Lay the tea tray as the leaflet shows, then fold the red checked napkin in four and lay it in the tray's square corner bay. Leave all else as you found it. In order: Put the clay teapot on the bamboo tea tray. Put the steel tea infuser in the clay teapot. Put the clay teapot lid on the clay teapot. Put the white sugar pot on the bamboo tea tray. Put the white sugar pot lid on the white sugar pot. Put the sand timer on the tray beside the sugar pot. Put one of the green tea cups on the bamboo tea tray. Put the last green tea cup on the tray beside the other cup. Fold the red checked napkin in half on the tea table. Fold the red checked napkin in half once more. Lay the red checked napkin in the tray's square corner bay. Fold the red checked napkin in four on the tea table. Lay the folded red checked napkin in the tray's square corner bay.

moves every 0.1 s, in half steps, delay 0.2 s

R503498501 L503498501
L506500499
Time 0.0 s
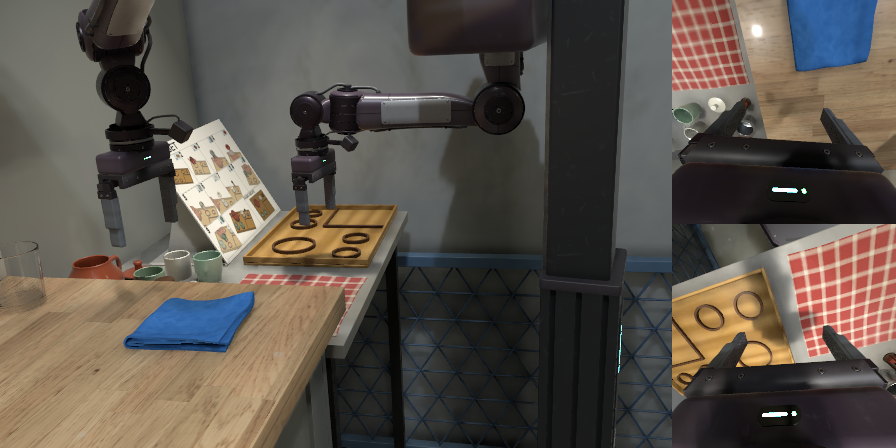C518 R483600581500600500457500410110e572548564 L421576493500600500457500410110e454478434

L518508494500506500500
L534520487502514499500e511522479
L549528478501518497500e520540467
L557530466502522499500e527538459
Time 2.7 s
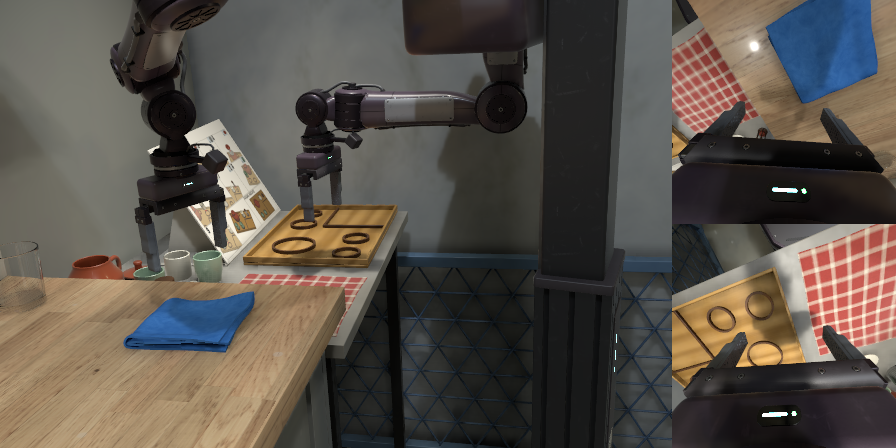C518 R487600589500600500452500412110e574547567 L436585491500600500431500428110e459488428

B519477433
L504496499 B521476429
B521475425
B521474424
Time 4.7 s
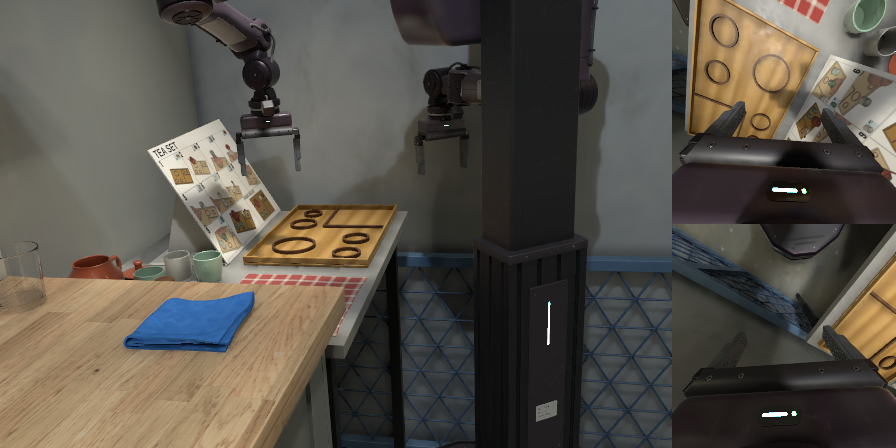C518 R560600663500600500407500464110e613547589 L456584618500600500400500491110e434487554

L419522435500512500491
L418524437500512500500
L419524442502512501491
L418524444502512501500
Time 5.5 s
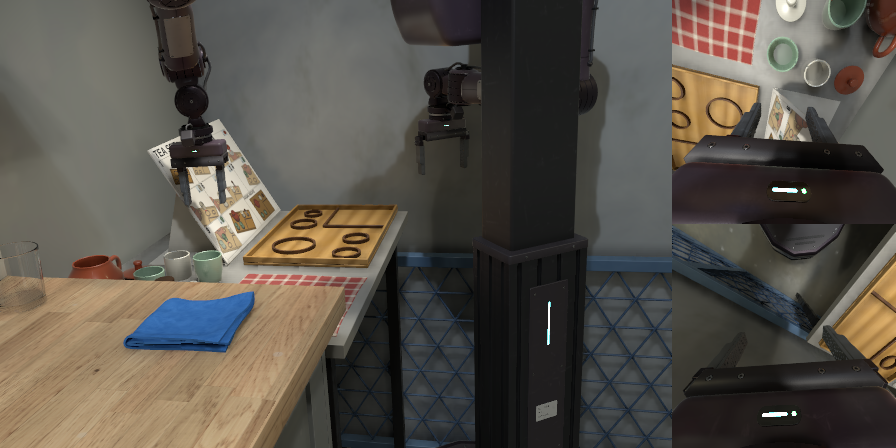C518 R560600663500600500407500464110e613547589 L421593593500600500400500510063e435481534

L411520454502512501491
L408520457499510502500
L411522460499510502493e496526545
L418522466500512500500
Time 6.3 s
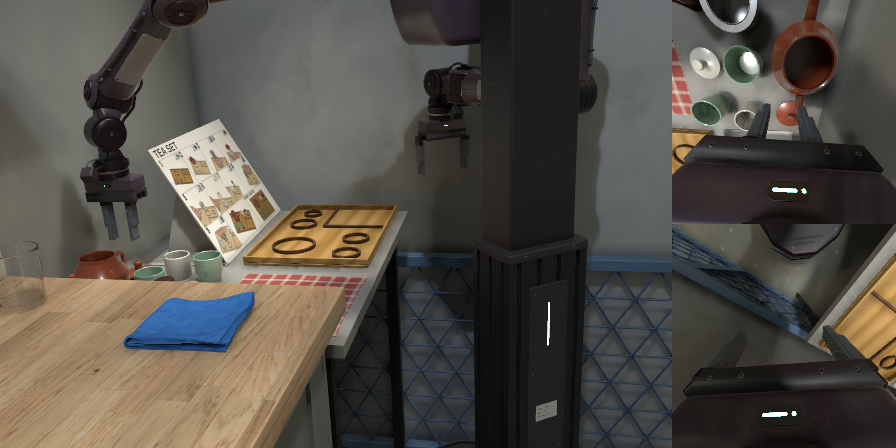C518 R560600663500600500407500464110e613547589 L382604574501600500404501527038e435489544

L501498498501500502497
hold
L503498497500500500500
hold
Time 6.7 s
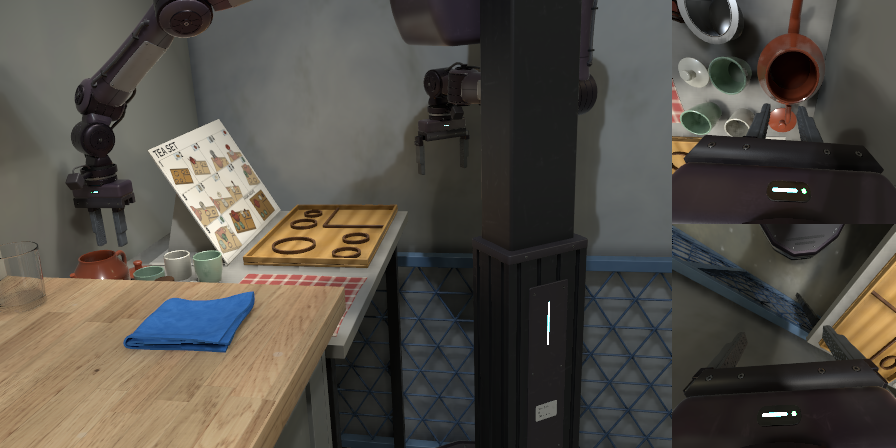C518 R560600663500600500407500464110e613547589 L378605573500600500404500528038e435492548

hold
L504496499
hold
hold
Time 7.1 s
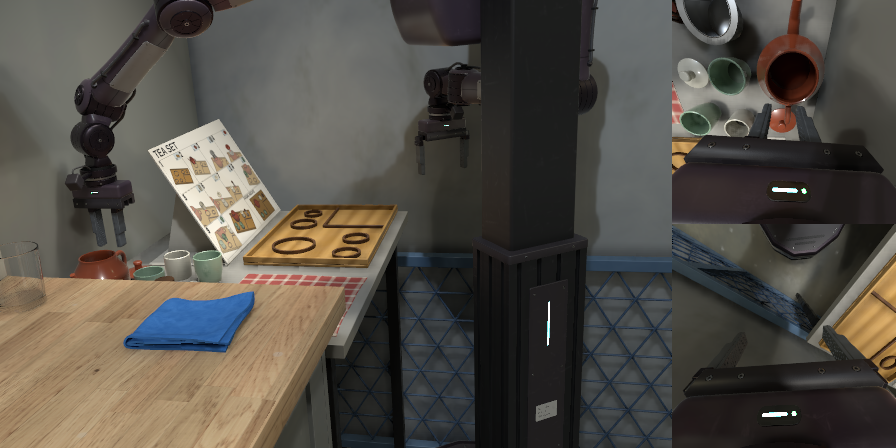C518 R560600663500600500407500464110e613547589 L377606573500600500404500528035e435492548

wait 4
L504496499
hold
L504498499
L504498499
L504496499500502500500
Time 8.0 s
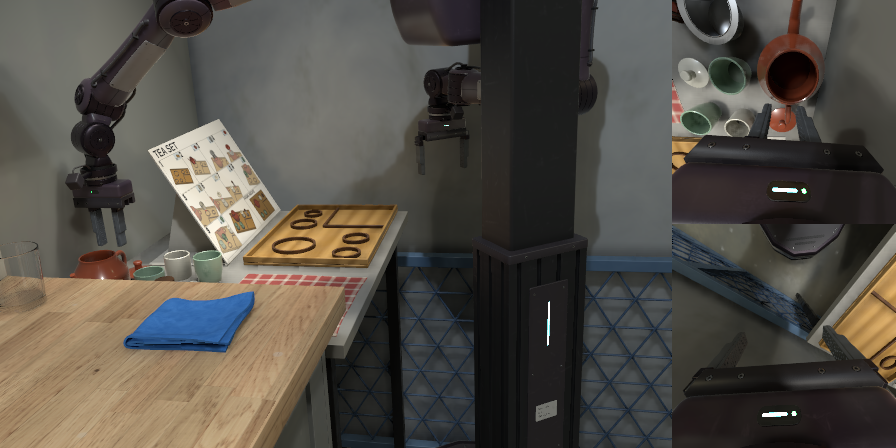C518 R560600663500600500407500464110e613547589 L378605573500600500404500528035e435492548

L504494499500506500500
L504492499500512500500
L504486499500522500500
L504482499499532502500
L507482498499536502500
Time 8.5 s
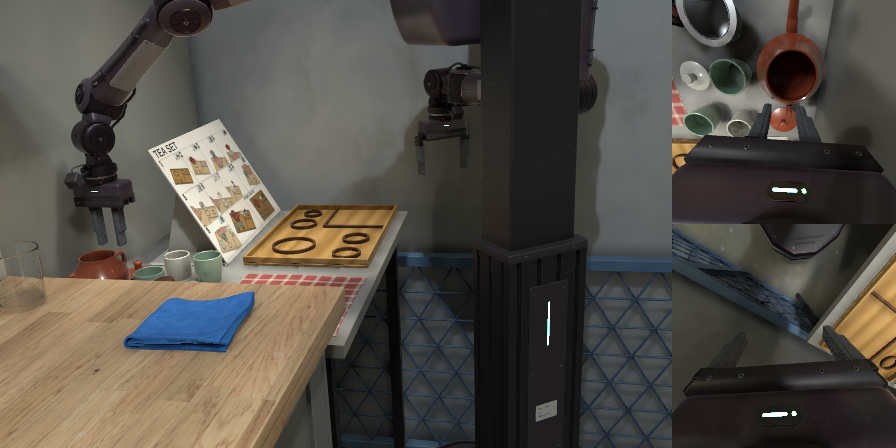C518 R560600663500600500407500464110e613547589 L378605573500600500406500533035e435491548

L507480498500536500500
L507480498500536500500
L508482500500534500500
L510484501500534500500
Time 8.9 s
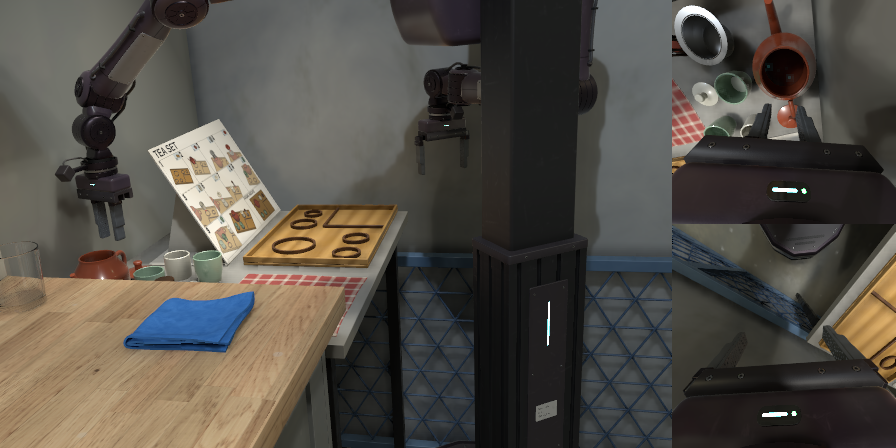C518 R560600663500600500407500464110e613547589 L378601573500600500417500556035e434488545

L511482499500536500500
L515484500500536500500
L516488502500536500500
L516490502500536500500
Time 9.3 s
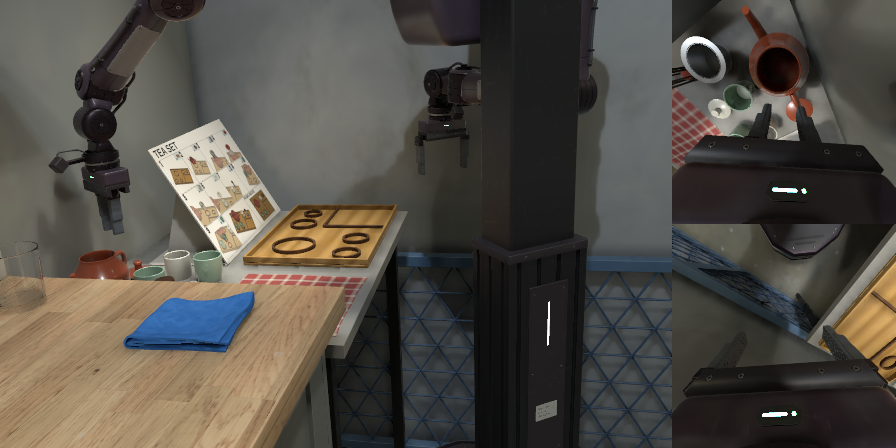C518 R560600663500600500407500464110e613547589 L380598573500600500436500577035e434484543

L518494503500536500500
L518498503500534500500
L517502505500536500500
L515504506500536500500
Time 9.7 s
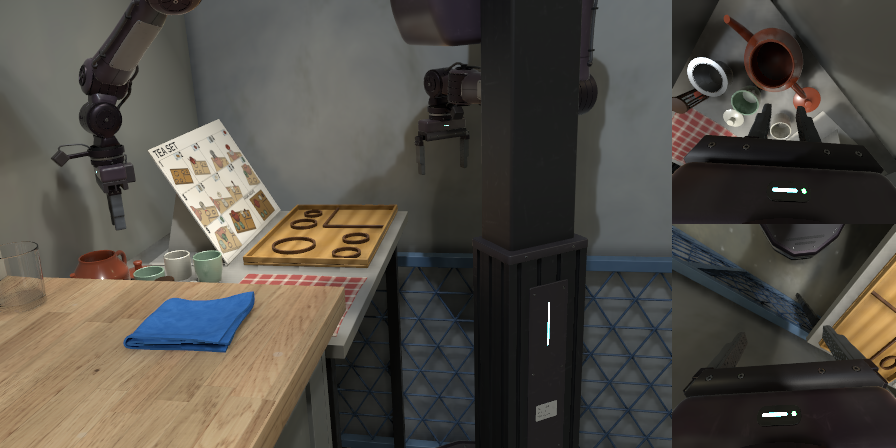C518 R560600663500600500407500464110e613547589 L383596574500600500460500591035e434482540

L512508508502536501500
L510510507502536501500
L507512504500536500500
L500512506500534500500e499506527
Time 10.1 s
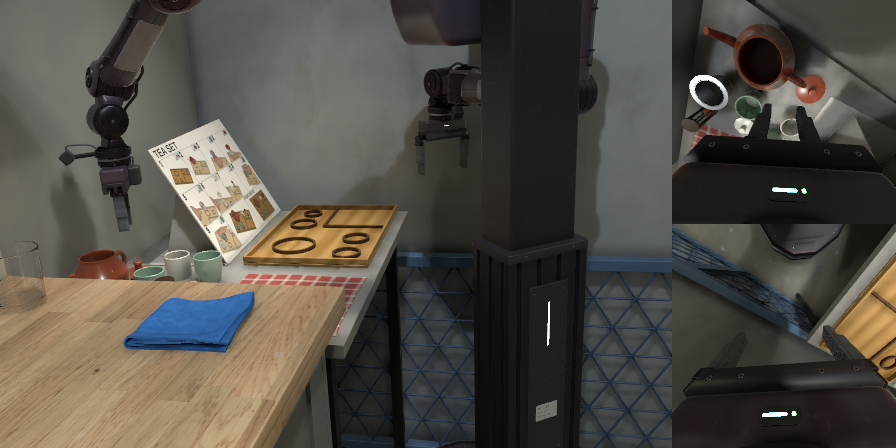C518 R560600663500600500407500464110e613547589 L385598576500600500486500599035e434482540

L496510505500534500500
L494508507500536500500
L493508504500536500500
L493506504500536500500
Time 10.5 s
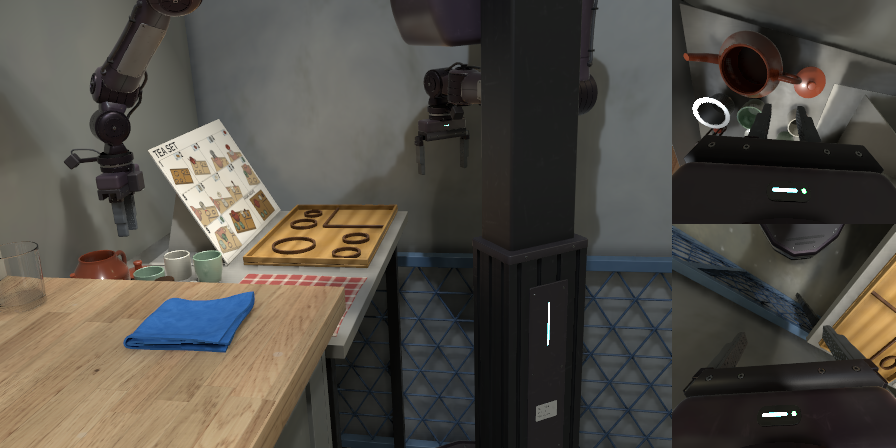C518 R560600663500600500407500464110e613547589 L385601577500600500514500599035e434483544

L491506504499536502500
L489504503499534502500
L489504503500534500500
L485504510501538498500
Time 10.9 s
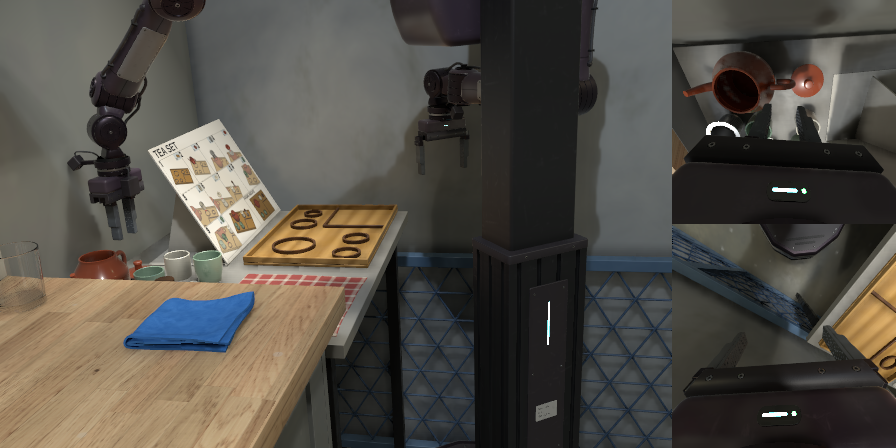C518 R560600663500600500407500464110e613547589 L383603578500600500541500591035e434485548

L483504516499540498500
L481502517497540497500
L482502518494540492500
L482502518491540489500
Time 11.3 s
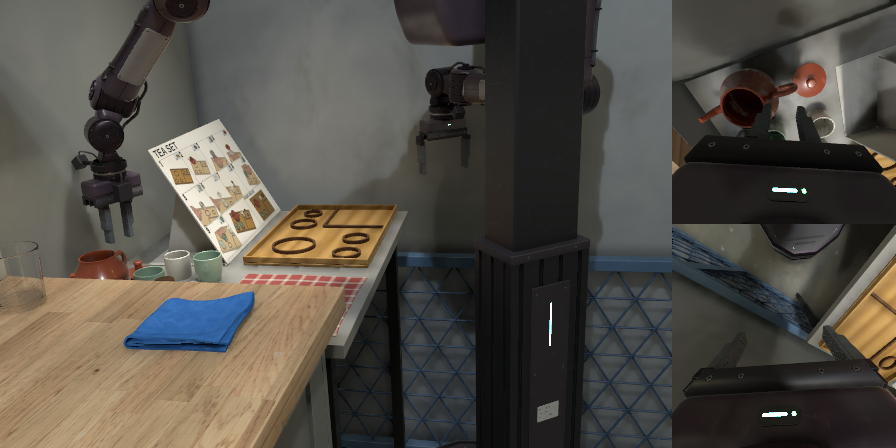C518 R561600662500600500407500464110e613547589 L380604577496600503562500578035e434486549

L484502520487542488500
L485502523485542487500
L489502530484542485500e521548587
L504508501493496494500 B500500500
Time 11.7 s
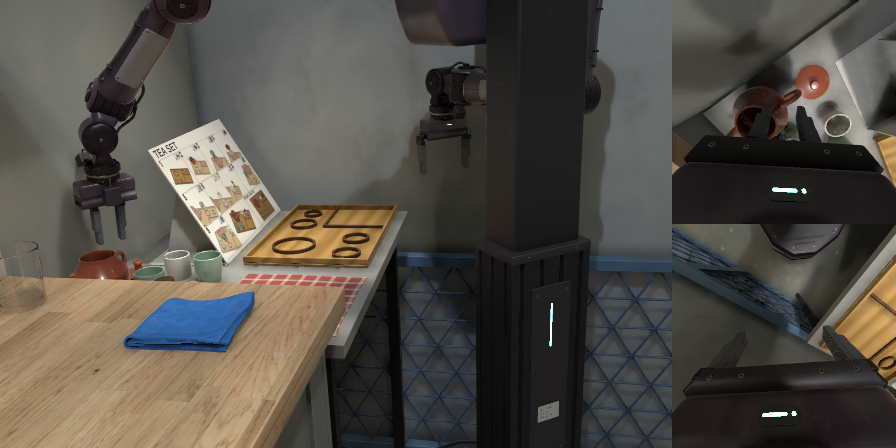C518 R561600662500600500407500464110e613548589 L375604576493600507581502559035e434487549

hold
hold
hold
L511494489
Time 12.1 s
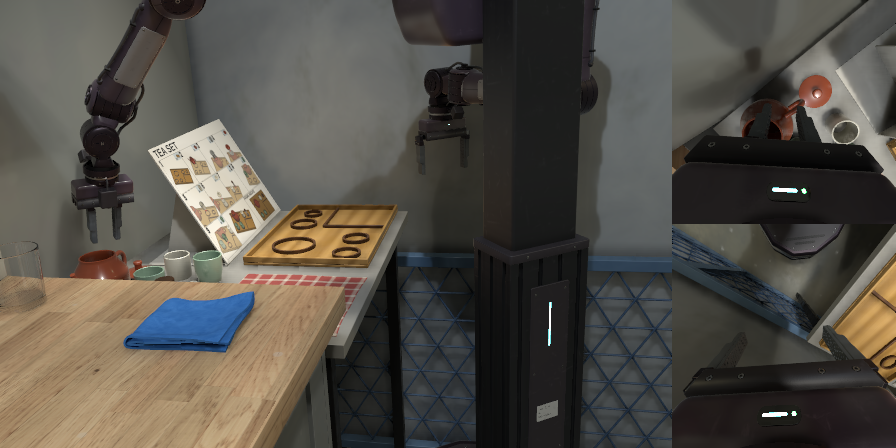C518 R560600663500600500407500464110e613547589 L373605579486598511584506554035e434485546

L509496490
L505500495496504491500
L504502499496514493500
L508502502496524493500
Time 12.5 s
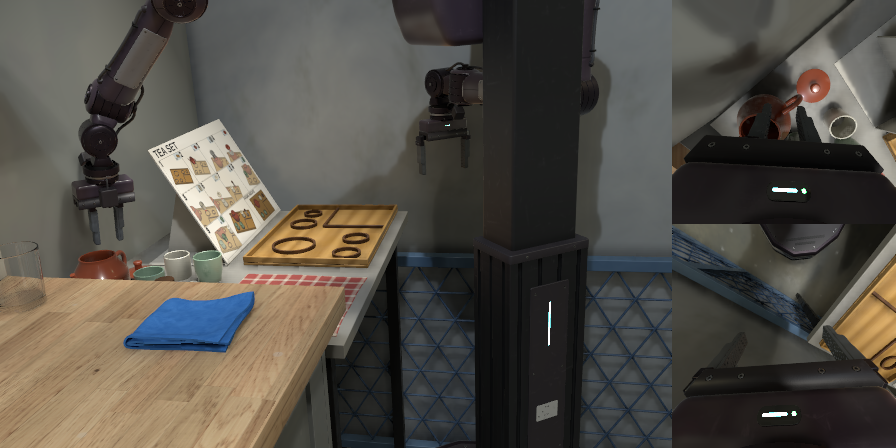C518 R561600663500600500407500464110e613547589 L374605578490599507584504554035e434486548

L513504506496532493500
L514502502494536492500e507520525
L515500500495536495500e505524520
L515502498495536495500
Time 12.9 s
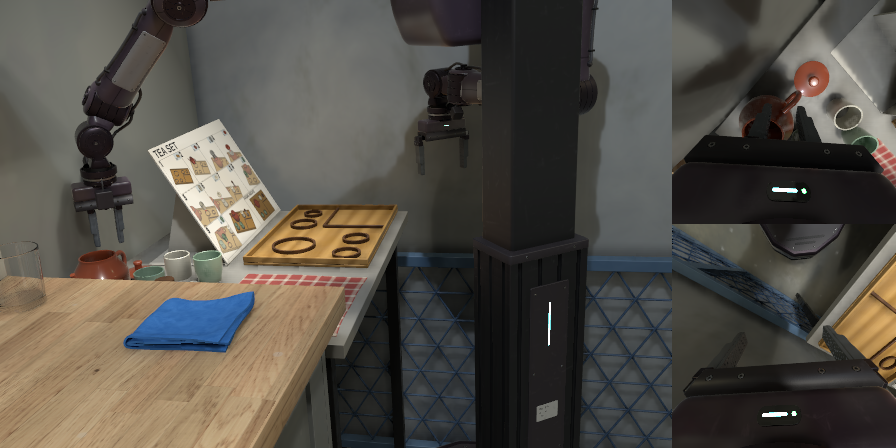C518 R560600663500600500407500464110e613548589 L374606578495600506591502542035e434488551

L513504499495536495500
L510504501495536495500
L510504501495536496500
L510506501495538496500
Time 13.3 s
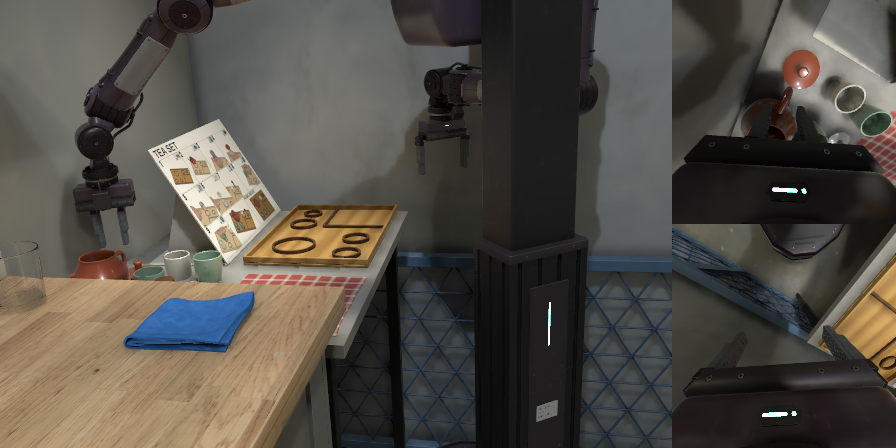C518 R561600663500600500407500464110e613548589 L377608579502600503599498511035e436491556

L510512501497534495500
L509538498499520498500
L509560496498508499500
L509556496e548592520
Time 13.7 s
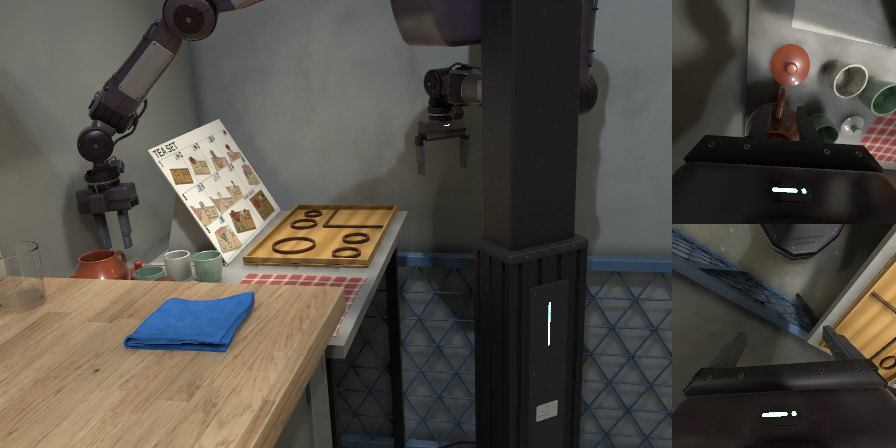C518 R560600663500600500407500464110e613548589 L378610579505600498598494483035e437494561

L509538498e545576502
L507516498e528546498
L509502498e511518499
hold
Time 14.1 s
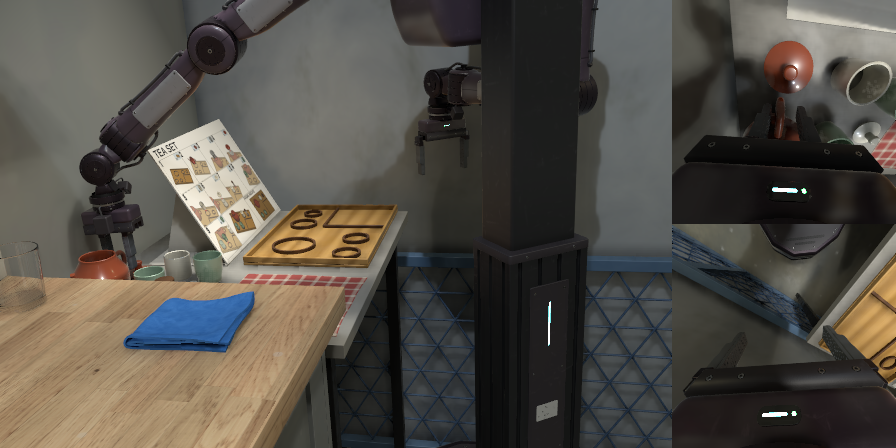C518 R560600663500600500407500464110e613548589 L379622579506600497598493480035e446512565

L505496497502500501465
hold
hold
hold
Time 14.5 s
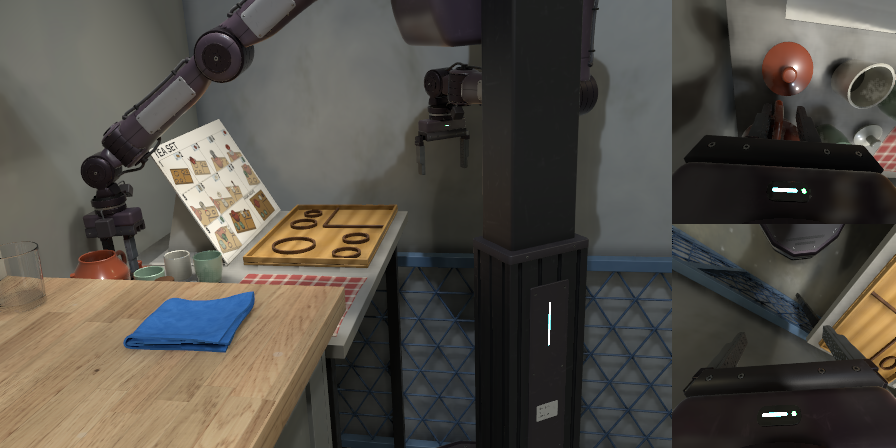C518 R561600663500600500407500464110e613548589 L379623579506600498598494480035e448514565

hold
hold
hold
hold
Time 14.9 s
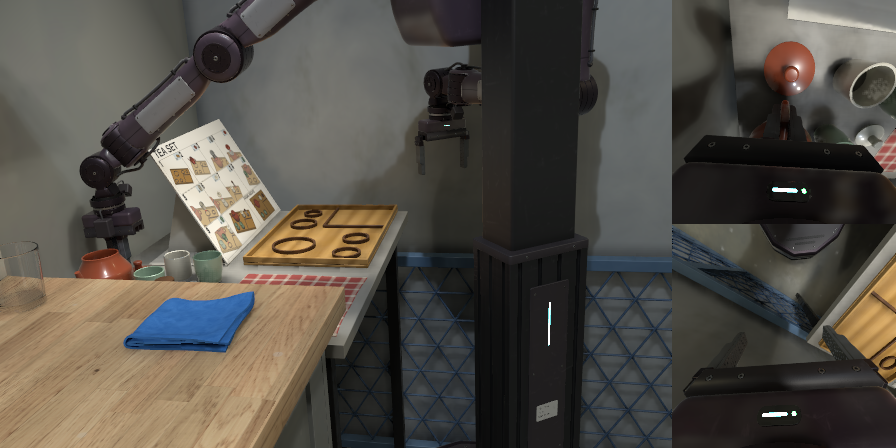C518 R560600663500600500407500464110e613548589 L379623579506600498598494480009e448514565

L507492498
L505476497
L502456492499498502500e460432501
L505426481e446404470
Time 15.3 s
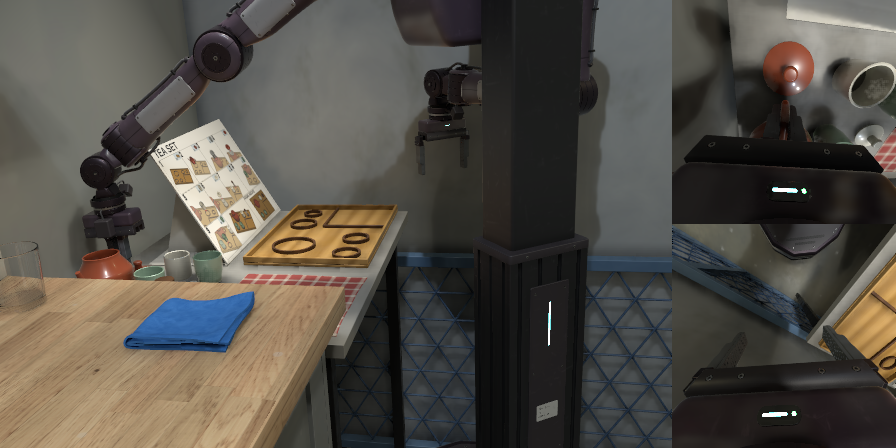C518 R560600663500600500407500464110e613548589 L379622579506600498598494480010e447514565

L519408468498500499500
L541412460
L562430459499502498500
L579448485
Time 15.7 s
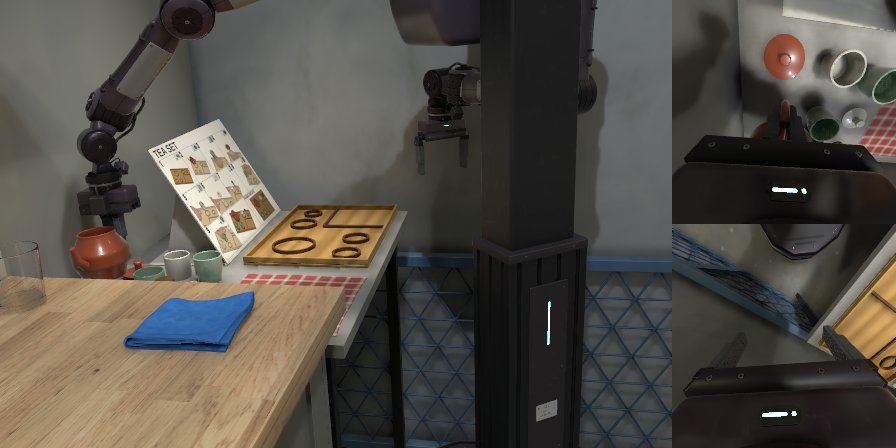C518 R560600663500600500407500464110e613547589 L381607575505600498598495480010e436493556

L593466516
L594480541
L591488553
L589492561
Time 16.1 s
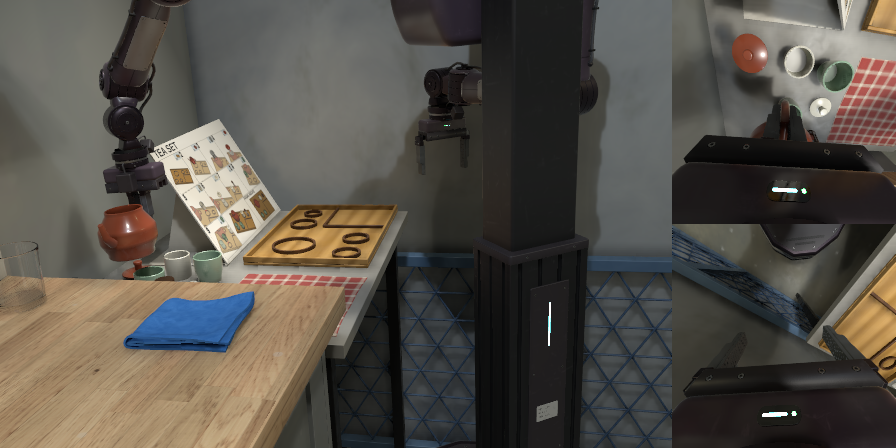C518 R561600663500600500407500464110e613547589 L399598574505600498598494479010e434479535

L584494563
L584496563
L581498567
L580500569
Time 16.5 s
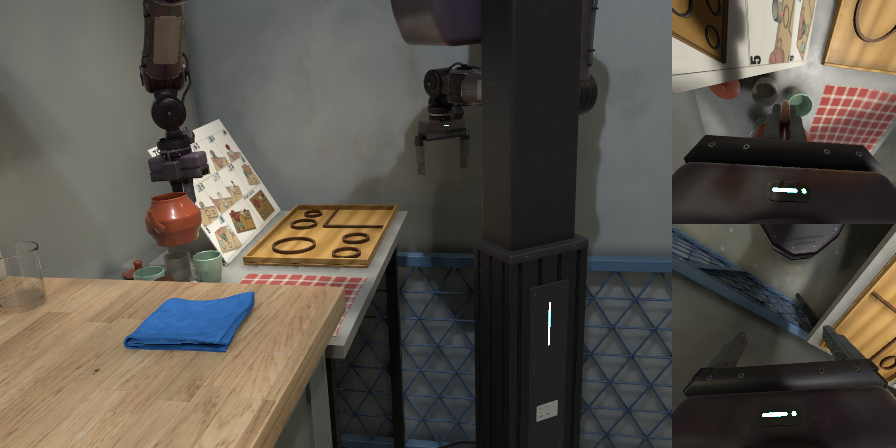C518 R560600663500600500407500464110e613547589 L417597588506600498598494480010e434479536

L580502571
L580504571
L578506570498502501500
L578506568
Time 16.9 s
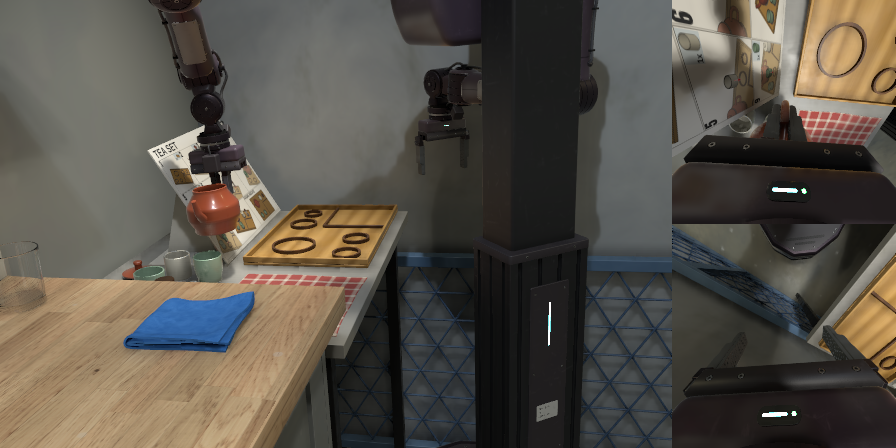C518 R560600663500600500407500464110e613547589 L435598604506600498598494480010e433482545

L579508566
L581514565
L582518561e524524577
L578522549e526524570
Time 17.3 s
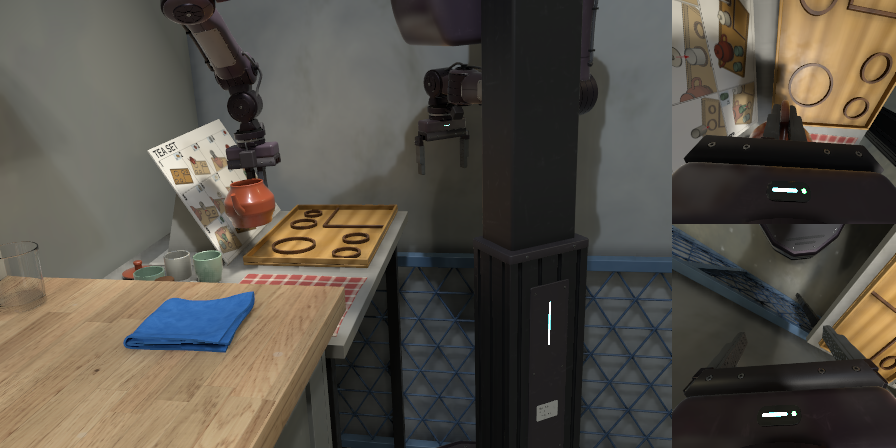C518 R560600663500600500407500464110e613547589 L452601619505600497598494479010e435487560

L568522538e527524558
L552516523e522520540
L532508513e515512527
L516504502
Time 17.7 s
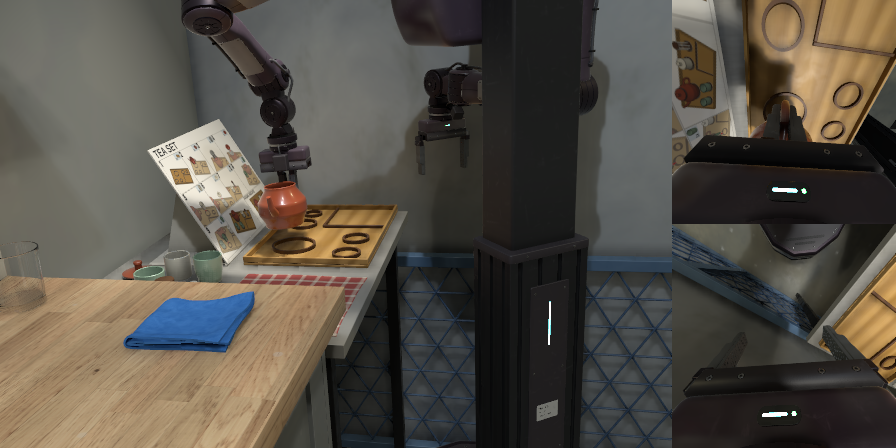C518 R561600663500600500407500464110e613548589 L467606630505600497598494479010e441493575

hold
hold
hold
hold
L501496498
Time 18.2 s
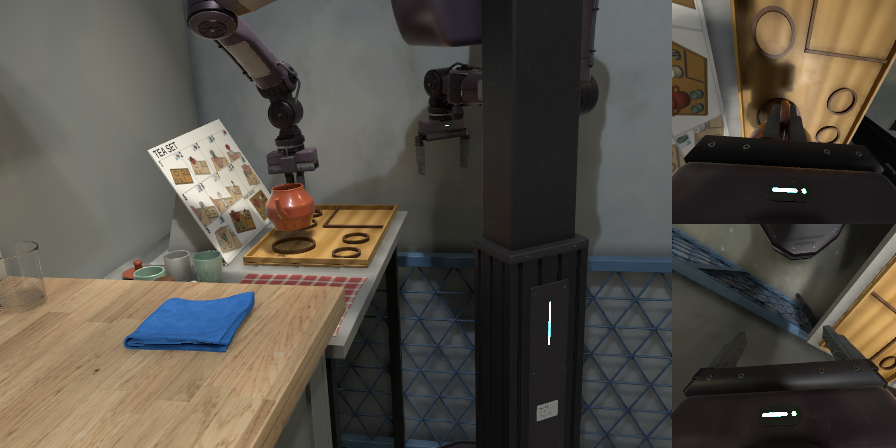C518 R560600663500600500407500464110e613548589 L470608631505600498598494479010e442494578

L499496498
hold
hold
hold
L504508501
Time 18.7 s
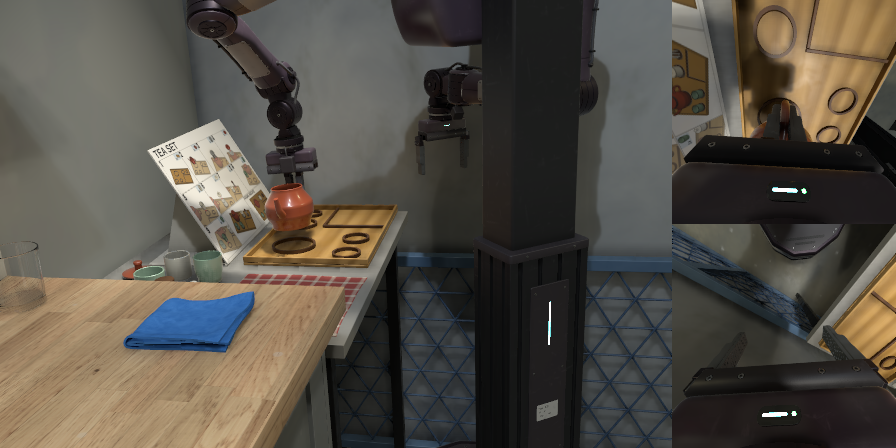C518 R560600663500600500407500464110e613548589 L470608631506600498598494479010e442494577

L506522502499500504500
L504536501
L503544503
L502538499498500501500
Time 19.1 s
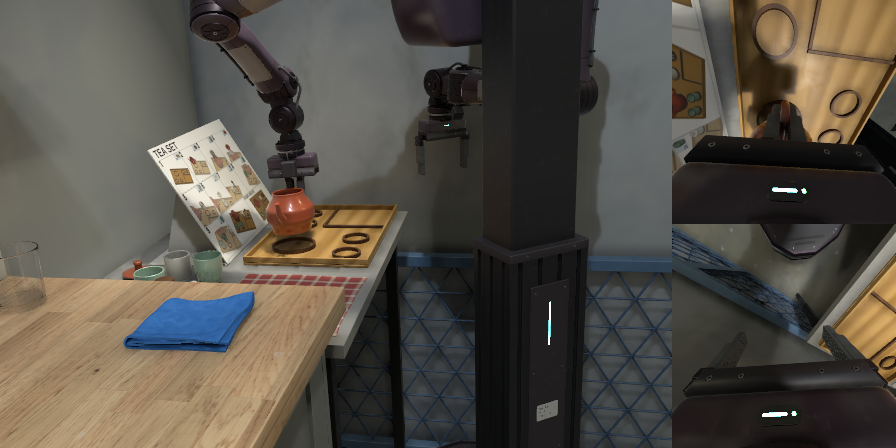C518 R560600663500600500407500464110e613548589 L470611632504600498598495479010e443496579

L502526499
L503518497499500502500
L503512497
L503504497
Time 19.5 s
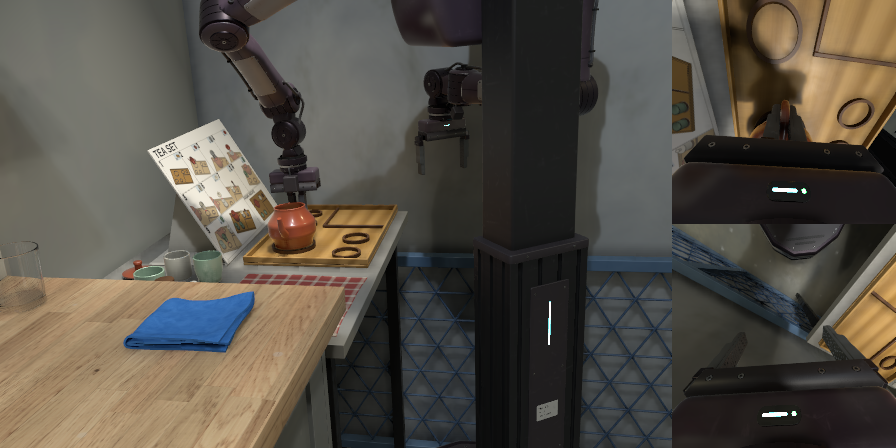C518 R560600663500600500407500464110e613548589 L470620632504600497598496479010e447501582

hold
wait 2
L503504497501500498520
hold
hold
